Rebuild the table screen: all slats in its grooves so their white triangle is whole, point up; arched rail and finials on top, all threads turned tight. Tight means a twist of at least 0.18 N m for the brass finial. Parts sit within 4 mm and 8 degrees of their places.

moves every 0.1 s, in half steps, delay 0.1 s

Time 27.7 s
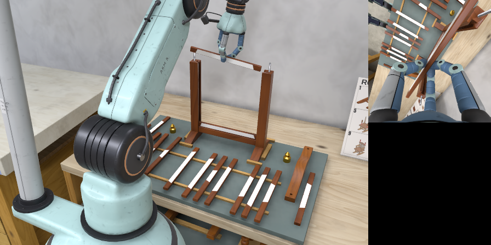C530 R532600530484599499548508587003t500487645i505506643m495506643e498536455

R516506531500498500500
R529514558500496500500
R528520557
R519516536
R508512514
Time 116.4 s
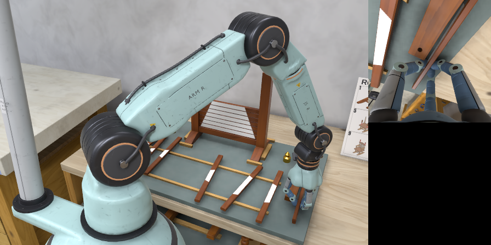C530 R583689449501600500589499454004t500487646i506507643m495507644e537556432

hold
R498480497t500530479
R494454489
R483428470
R472410459
R461400484500494503500
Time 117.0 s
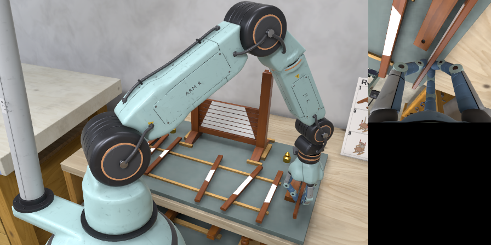C530 R582680445501600500589499454004t500487646i506507643m496507643e533547429

R451398522500486503500
R452406556498474504500
R456416575499464506500
R461426584500456507500
R465432586500452507500
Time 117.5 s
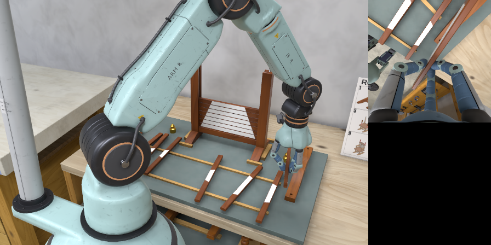C530 R569652455499600500597501475004t500487646i506507643m496507643e514528429

R466434588500448507500
R466434588503446508500
R467436585504446509500
R468438584504448509500
R468438584505446506500
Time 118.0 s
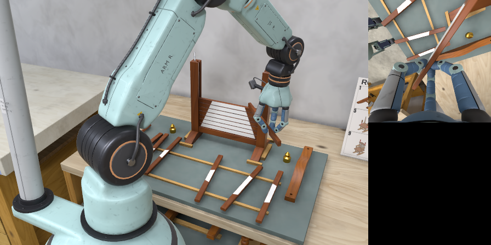C530 R559634479492600499597508525004t500487646i506507643m496507643e506525435

R468440584505446506500
R468438584506448508500
R467436585506450508500
R467436585508452507500
R465434589508452507500
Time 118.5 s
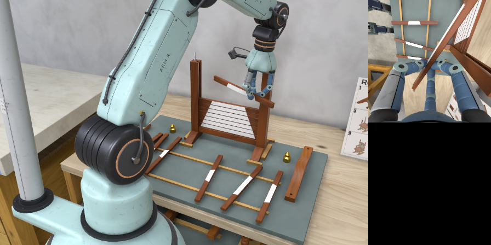C530 R551618500488599498575511565004t500487646i506507643m496507643e503527441

R468436587506458508500
R473444580505466506500
R486464561505480504500
R496480541504490502500
R500492520
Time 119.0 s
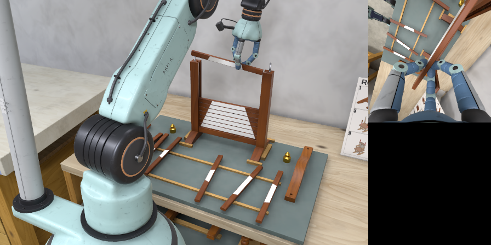C530 R543602521483599498548510587004t500487646i506507643m496507643e503536452

R502498506
hold
hold
hold
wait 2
R516508528
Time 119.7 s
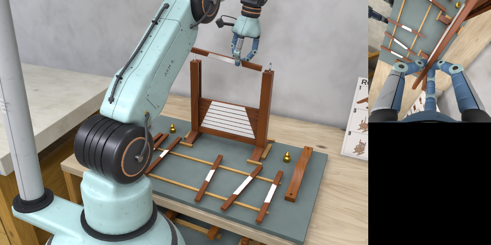C530 R543601524483599499546509588004t500487646i506507643m496507643e504538454

R529514556
R528520554502500499500
R518516534504500499500
R508512514
R502514503500500500500
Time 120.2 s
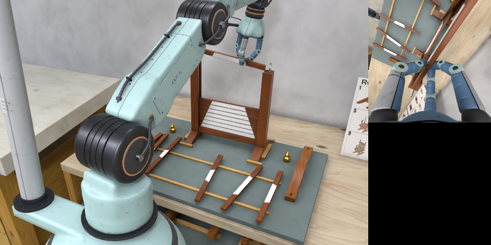C530 R548605534483599500546508588004t500487646i506507643m496507643e510556464

R501516502
R503518500497500500500
R503514498495500496500
R503512498494500492500
R502512499494500489500
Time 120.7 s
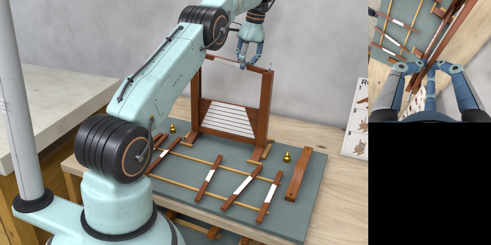C530 R549609534485599497547510588004t500487646i506507643m496507643e510558465

R500514500494500489500
R500518500496500491500
R498522501497500492500
R498514501496500495500
R500506500499500498500
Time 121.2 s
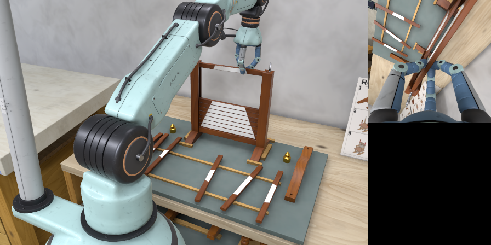C530 R549614534494600493547509588004t500487646i505507643m496507643e507556466

hold
hold
hold
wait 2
R500518500
R498540501
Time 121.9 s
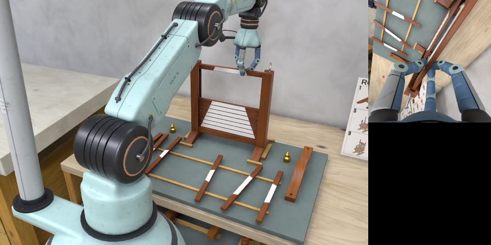C530 R549614534494600493547509588004t500487646i505507643m496507643e507555465

R500568503
R501590502
R500600500
R500592500
R500568500
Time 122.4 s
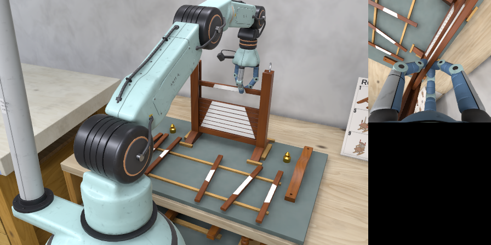C530 R549634534494599492547510587004t500487646i505507643m496507643e508558467

R500544500t500524486i477484480m522484480
R500520500t500508496i491494495m508494495
R500506500t500499500i501500500m499500500
Rt500497500i503501500m498501500
Rt500496500i504502500m496502500
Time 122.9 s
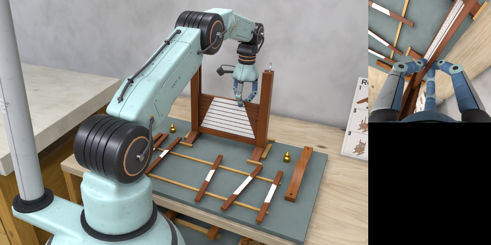C530 R549645535494600492547510588006t500486646i506507644m494508644e508562468

Rt500495500i507502501m493502501
Rt500495500i507502502m491502502
Rt500498500i506501502m492501502
Ri504501501
Ri503500501
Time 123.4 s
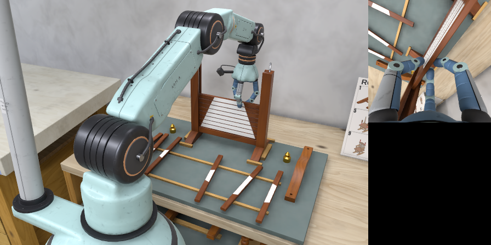C530 R549645534494600492547510588021t500479646i514510646m485510646e508562468

hold
hold
R500486500
R500470500
R499460498
R499458498
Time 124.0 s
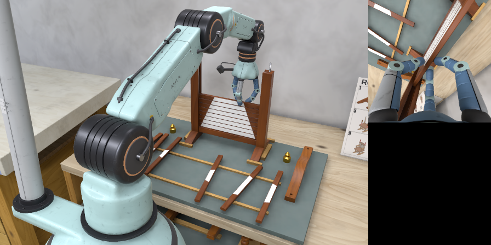C530 R549641535494600493547509588024t500479646i517510646m483510646e508560467

R499464498
R496474495
R490484480500502500500
R481488464500508500500
R468490437499526498500
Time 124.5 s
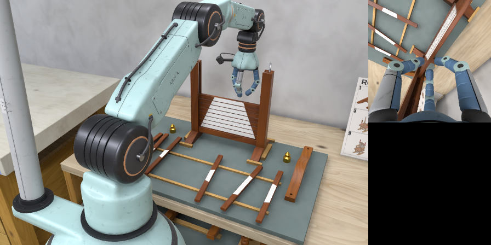C530 R547633531494600493549509587024t500479646i517510646m483510646e506550463

R458494414499542496500
R460510400498556494500
R473530400498564494500
R487550407499568496500
R499564416499570496500
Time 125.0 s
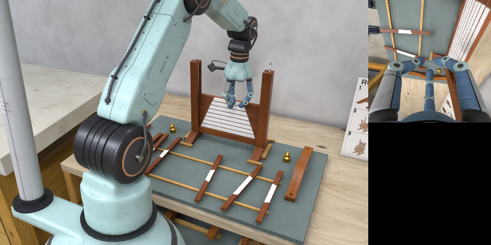C530 R539636507496600495584506554024t500480646i517510646m483510646e499530448

R507572422498570494500
R509576426499572496500
R514576429501572494500
R516578431501570494500
R517582430502568496500
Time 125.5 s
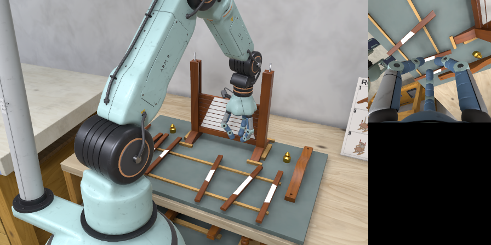C530 R541657486498600498599502489024t500480646i517510646m483510646e505531445

R517582430502562496500
R515580434500554497500
R514574445500544497500
R509556466500526497500
R504538482500512500500
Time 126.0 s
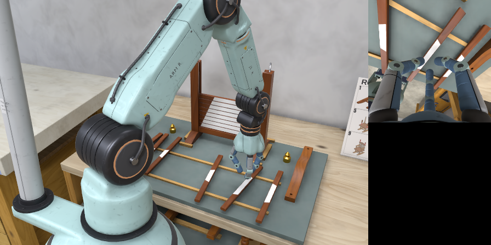C530 R545679469500600500581500442024t500480646i517510646m483510646e516540445

R501518494
hold
hold
hold
hold
